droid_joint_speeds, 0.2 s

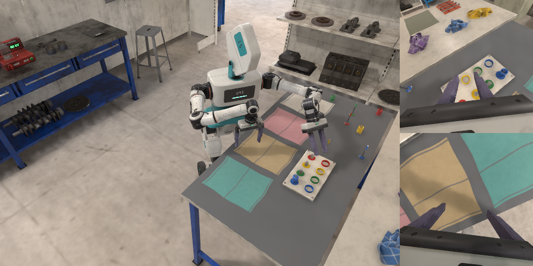R joints 94 19 -73 93 -85 108 -104, 438 -52 922, 0 0 -100, 0 -100 0, 128. L joints 92 39 -70 86 58 -86 48, 673 255 988, 65 8 -76, 12 -99 0, 46. Torso joints 230. Base. Camera 1481 -597 2052, -72 18 -67, 26 97 -2

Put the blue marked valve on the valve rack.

[0.02, -0.01, 0.01, -0.02, 0.02, 0.02, 0.00, 0.00, 0.08, 0.49, -0.04, 0.20, 0.03, 0.02, 0.06, 0.64, -0.012, 0.000, 0.000, 0.00]
